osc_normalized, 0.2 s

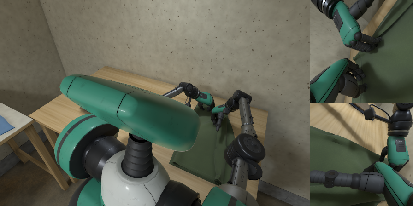R 665 -14 25, -3 -18 -98, 14 97 -18, 44, tips 114 -9 59, 21 50 123, 5 50 122, -12 50 118, -25 52 107. L 749 96 20, 37 3 -93, -40 91 -13, 14, tips 15 -33 124, 21 -62 126, 4 -61 126, -13 -62 122, -28 -64 109. Base. Camera -101 -194 762, 61 48 -63, 61 -79 -1

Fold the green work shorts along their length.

[-0.001, 0.007, -0.023, 0.000, 0.000, 0.000, 0.08, 0.000, 0.000, 0.000, 0.000, 0.000, 0.000, 0.000, 0.000, 0.000, 0.000, 0.000, 0.000, 0.000, 0.000, 0.000, 0.001, -0.002, -0.009, 0.000, 0.000, 0.000, 0.69, 0.007, 0.004, 0.001, 0.000, 0.000, 0.000, 0.000, 0.000, 0.000, 0.000, 0.000, 0.000, 0.000, 0.000, 0.000, 0.000, 0.000, 0.000]
